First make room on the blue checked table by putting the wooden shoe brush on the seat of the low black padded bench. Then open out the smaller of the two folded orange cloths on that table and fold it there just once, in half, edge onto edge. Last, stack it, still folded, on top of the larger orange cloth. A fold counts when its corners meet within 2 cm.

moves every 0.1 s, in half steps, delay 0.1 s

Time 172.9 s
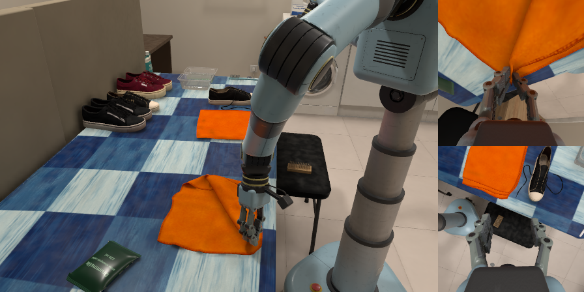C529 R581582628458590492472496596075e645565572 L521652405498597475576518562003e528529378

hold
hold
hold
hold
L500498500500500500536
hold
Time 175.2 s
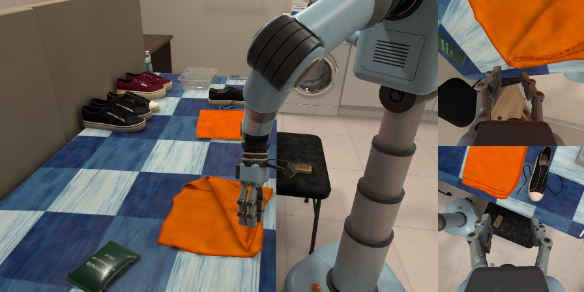C529 R581582628458590492472496596075e645565572 L521639410497590456556538574040e525530381

L504500544512468514500
L504500544512468514500
L502498544512468514500
L502496544512466512500
L503496546512466512500
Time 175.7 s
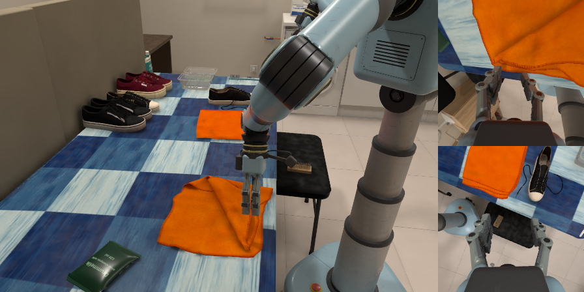C529 R581582628458590492472496596075e645565572 L522639421498593464525535590040e529536379

L503496548512466512500
L505494548512466512500
L503494548512466510500
L503494548512468510500
L503494548514466510500
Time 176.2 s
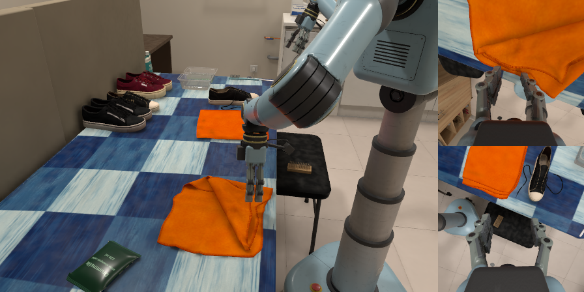C529 R581582628458590492472496596075e645565572 L522638434498596473492526596040e534545379

L505494548513466508500
L505498548513466506500
L507502549512466502500
L509506549512464502500
L509508549512464502500
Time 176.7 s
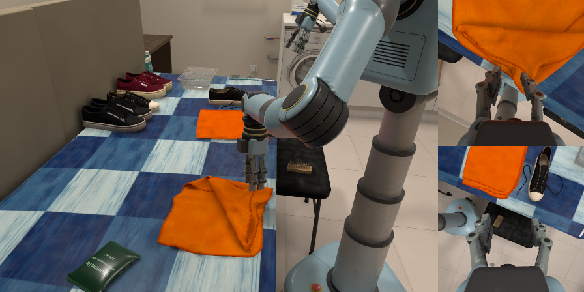C529 R581582628458590492472496596075e645565572 L523637445499599483464515592040e540555382

L509508547512464502500
L509508547512466502500
L509506547512466502500
L509506547512464502500
L509506545512468502500
